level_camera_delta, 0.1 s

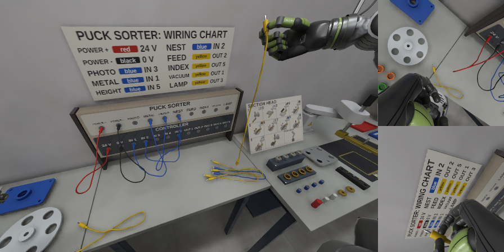R 191 0 427, -98 -19 -1, -11 50 86, 1, tips 17 34 107, 19 53 110, 6 45 62, -10 44 56, -22 42 51. L -381 282 138, 85 49 21, 53 -82 -23, 14, tips 17 -26 106, 17 -68 108, 7 -44 74, -10 -40 66, -21 -39 59. Base. Head -17 36. Camera 609, 0 59 81, 100 0 0

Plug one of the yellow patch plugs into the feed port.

R500500500500500500499t501516490i505479483m500500500r500500500l500500500 L500500500t500500499i500500500m500500500r500500499l500500500 B500500500
